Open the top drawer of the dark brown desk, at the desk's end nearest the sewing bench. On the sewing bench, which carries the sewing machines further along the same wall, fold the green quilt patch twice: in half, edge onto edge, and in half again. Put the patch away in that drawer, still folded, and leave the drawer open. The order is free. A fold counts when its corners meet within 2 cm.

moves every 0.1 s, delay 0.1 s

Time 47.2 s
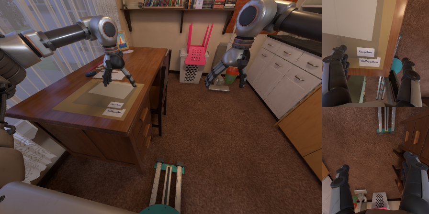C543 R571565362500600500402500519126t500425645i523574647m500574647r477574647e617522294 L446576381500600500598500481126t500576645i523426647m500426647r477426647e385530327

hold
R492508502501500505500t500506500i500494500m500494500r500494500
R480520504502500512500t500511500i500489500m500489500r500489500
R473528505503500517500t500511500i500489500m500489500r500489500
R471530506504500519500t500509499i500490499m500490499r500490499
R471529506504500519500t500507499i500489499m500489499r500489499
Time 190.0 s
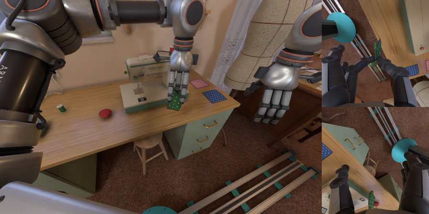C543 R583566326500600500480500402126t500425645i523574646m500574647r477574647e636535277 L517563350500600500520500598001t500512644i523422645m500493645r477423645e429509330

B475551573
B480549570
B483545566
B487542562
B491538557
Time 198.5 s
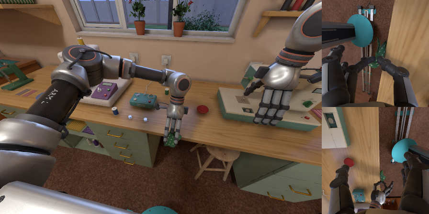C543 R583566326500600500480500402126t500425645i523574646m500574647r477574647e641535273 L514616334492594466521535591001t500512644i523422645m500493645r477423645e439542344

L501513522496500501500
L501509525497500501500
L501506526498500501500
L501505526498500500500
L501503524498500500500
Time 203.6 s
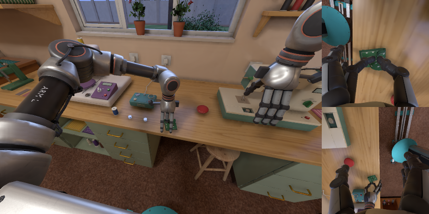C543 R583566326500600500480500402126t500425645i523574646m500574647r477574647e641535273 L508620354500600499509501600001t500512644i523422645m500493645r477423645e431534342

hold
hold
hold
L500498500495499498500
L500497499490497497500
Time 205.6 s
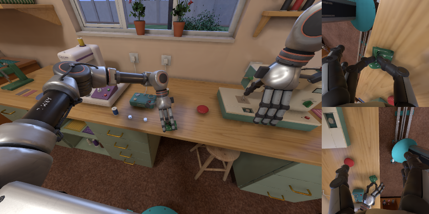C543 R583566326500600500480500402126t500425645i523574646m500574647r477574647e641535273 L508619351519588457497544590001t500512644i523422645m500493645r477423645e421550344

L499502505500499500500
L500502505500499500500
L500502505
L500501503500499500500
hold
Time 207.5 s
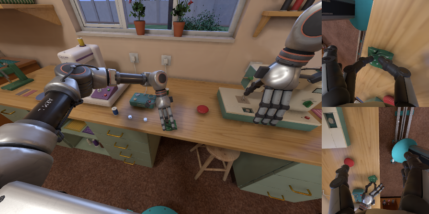C543 R583566326500600500480500402126t500425645i523574646m500574647r477574647e641535273 L508620353520588458495544590023t500521645i523403634m500481647r477404634e422551344

L500499497t500503500m500497500
L500499497
L500498498r500496497
L500499498
Lr500497497
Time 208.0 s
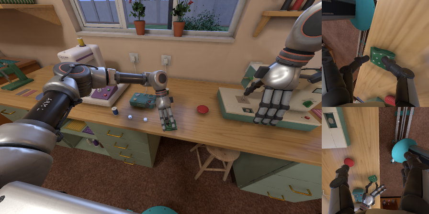C543 R583566326500600500480500402126t500425645i523574646m500574647r477574647e641535273 L508619351520588458495544590028t500524645i523398629m500478647r477398630e421551344

Lr500499499
hold
hold
L500492500e498492499
L500485500501500500500
L500483499502500501500
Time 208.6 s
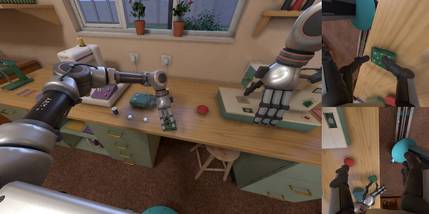C543 R583566326500600500480500402126t500425645i523574646m500574647r477574647e641535273 L508617351520588458495544590028t500524645i523398629m500478647r477397629e421548344

L500484500503500502500
L500486500507501504500
L501487499512502506500
L502487498514502508500
L501487498514502508500
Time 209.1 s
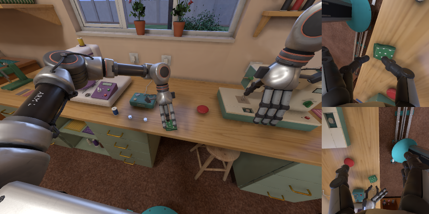C543 R583566326500600500480500402126t500425645i523574646m500574647r477574647e641535273 L508608351511596473494528596028t500524645i523398629m500478647r477397629e423537343

L501487499513502508500
L501488499512502507500
L500492499508501505500
hold
hold
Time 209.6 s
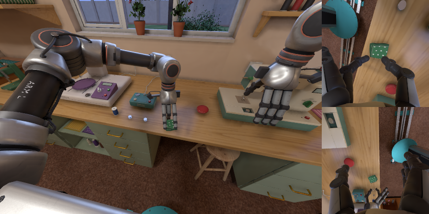C543 R583566326500600500480500402126t500425645i523574646m500574647r477574647e641535274 L508603351501600490494510599028t500524645i523398629m500478647r477397629e428527341

L500500501
hold
hold
hold
L501500500
hold
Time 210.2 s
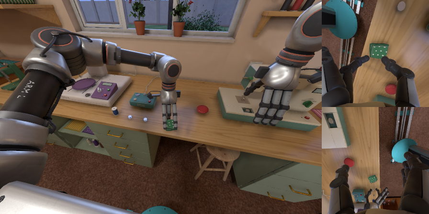C543 R583566326500600500480500402126t500425645i523574646m500574647r477574647e641535273 L508603351501600490494510599028t500524645i523398629m500478647r477397629e428527340

hold
hold
L501503500500512499500t500495500m500505500
L503506501501524499500
L504507502502528499500m500505500
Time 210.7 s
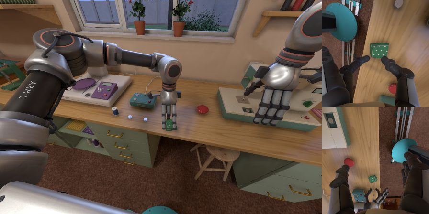C543 R583566326500600500480500402126t500425645i523574646m500574647r477574647e641535273 L509605351500600491518509598021t500520645i523398629m500482647r477397629e429529341

L504507502502528499500m500501500
L504507501502528499500t500497499m500506498r500502501e506505502
L504507501501528498500t500498500m500502500r500501500e506505502
L503506502501528498500t500498499m500504499r500500501
L503506502502528499500t500494498i500502502m500508497r500502502
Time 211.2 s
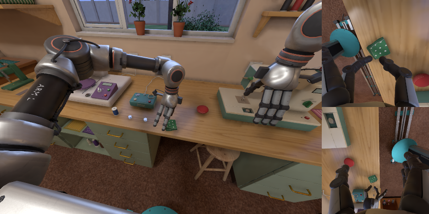C543 R583566326500600500480500402126t500425645i523574646m500574647r477574647e641535273 L511609352498600494566505575014t500517644i523398629m500486646r477398629e431532342

L503507501502528499500t500500501i500500499m500501500r500499500
L503507501502528499500t500497500i500501501m500504499r500501501
L503506501502528499500t500501501i500499499m500495502r500499499
L503506501501528498500i500497497r500499499
L502507501501528498500
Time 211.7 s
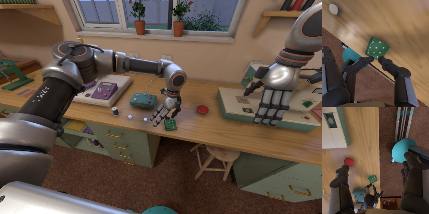C543 R583566326500600500480500402126t500425645i523574646m500574647r477574647e641535273 L513613353499600498596502530012t500516644i523400631m500486646r477398629e433536343

L502508501502527499500
L503513501502520499500i500497497
L503519501501512499500
L502522502500506500500e505510502
L501520501e504507501
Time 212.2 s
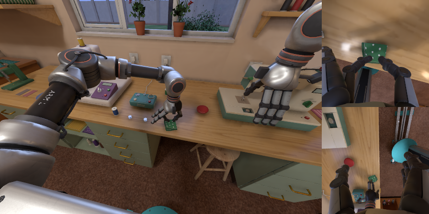C543 R583566326500600500480500402126t500425645i523574646m500574647r477574647e641536273 L514622354499600500600501502013t500516644i523400631m500485646r477397629e434542344

L500512500
hold
hold
hold
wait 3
L500501500
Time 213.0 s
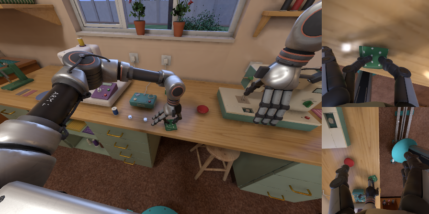C543 R583566326500600500480500402126t500425645i523574646m500574647r477574647e641535273 L514623354500600500600500503013t500516644i523400631m500485646r477397629e434542344

hold
hold
L500501500
hold
hold
hold
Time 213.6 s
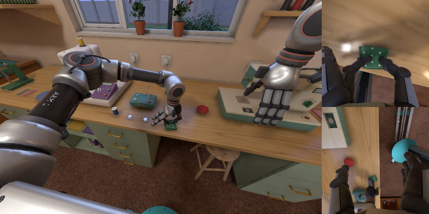C543 R583566326500600500480500402126t500425645i523574646m500574647r477574647e641535273 L514624354500600500600500503013t500516644i523400631m500485646r477397629e435543344

L500501500
hold
L500501500
hold
L500501500
Lm500500501
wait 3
L500501497500502500500m500499500
L500501493500505500500
L499501488500508500500
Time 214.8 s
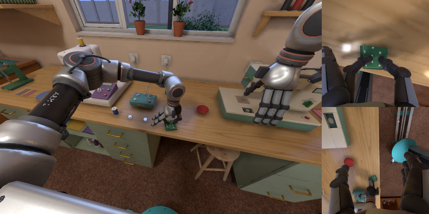C543 R583566326500600500480500402126t500425645i523574646m500574647r477574647e641535273 L514624351499600500600501497012t500516644i523400631m500486646r477397629e435543344

L499501483500508500500m500498501
L499501481500508500500t500501501
L499501481500508500500
L499501482499508500500m500498501
L499501485499509500500t500501500
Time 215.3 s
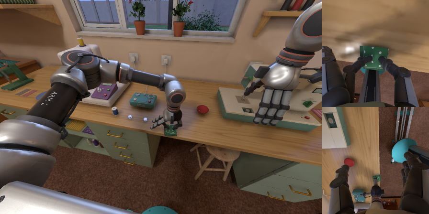C543 R583566326500600500480500402126t500425645i523574646m500574647r477574647e641535273 L513624342499600500598501482013t500516645i523400631m500485647r477397629e434542344

L499502491500507500500
L500502496m500498501
hold
L500501500499500500500
hold
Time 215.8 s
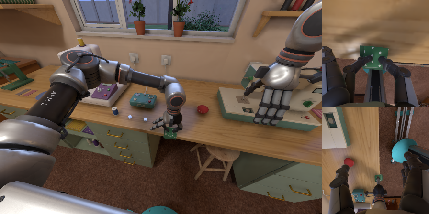C543 R583566326500600500480500402126t500425645i523574646m500574647r477574647e641535273 L513624340500600500597500477014t500517645i523400631m500485647r477397629e434542344

hold
hold
L500487498501501500500t500507501m500491501
L499475497502503501500t500515500m500484500
L499479495508510505500
L500490494513517509500t500508499m500493499
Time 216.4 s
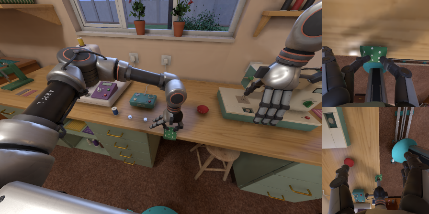C543 R583566326500600500480500402126t500425645i523574646m500574647r477574647e641535273 L512617339498600503596503473032t500524645i523400631m500475647r477397629e435536343

L500495493515520511500t500503500m500499500
L499496493516521511500m500501500
L498496492517521510500
L498497491516520510500
L498499491516520511500
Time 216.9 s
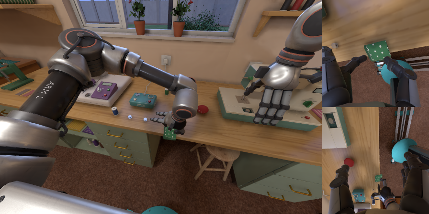C543 R583566326500600500480500402126t500425645i523574646m500574647r477574647e641535273 L511614336487591539574535442041t500530645i523400631m500472647r477397629e449524339

L498501491516521511500e532481486
L498503491516521510500
L498506490515521510500
L497509490515521510500
L497510491515521510500
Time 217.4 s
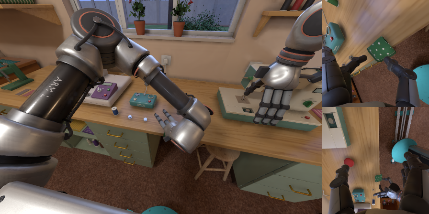C543 R583565326500600500480500402126t500425645i523574646m500574647r477574647e641535273 L510616332492575566542563434040t500530645i523400631m500472647r477397629e467518331

L497512491515521511500e535510489
L497513490515521511500e526527500
L497513491514521510500e523530500
L497512495514520509500e522526497
L500513501513516507500e516526500
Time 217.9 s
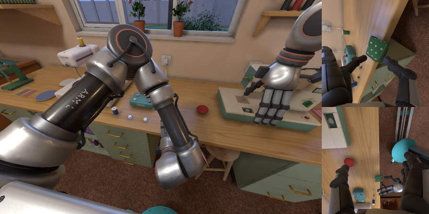C543 R583566326500600500480500402126t500425645i523574646m500574647r477574647e641535273 L509622327511553584502584446040t500530645i523400631m500472647r477397629e482529328

L502515507511511505500e507528505
L502513513507505502500e497524508
L502509515504501500500e494513507
L501505510
hold
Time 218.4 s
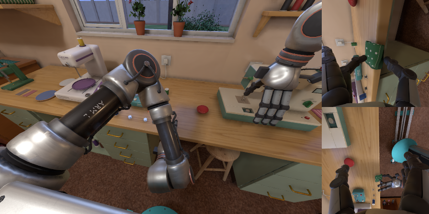C543 R583566326500600500480500402126t500425645i523574646m500574647r477574647e641535273 L510628333520541589491591460040t500530645i523400631m500472647r477397629e482539330

hold
hold
hold
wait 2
L499500500
hold
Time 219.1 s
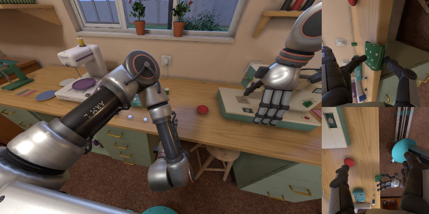C543 R583566326500600500480500402126t500425645i523574646m500574647r477574647e641535273 L510628333520541589491591460040t500530645i523400631m500472647r477397629e482539331

hold
hold
L500503500t500495500i500497498m500505500
L500505500t500496499i500498498m500506499r500501501
L501505501t500498500i500498498m500502500
L501504503t500498499m500503499
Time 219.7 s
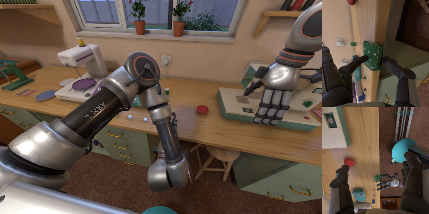C543 R583566326500600500480500402126t500425645i523574646m500574647r477574647e641535273 L510630333520541589491591460033t500527645i523398630m500476646r477398629e483540331

L501503504t500494499i500502502m500508498r500503503
L501502504t500490497i500506505m500514495r500506505
L500501503t500499501i500499499m500499501r500499499
L500501501t500502501i500498498
Lm500496502
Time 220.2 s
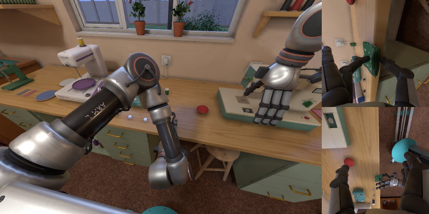C543 R583566326500600500480500402126t500425645i523574646m500574647r477574647e641535273 L510631335520541589491591460028t500523645i523398630m500477646r477399630e482540331

Lm500498501
hold
hold
hold
L500498500t500499500m500501500
L500496500t500495500m500506500
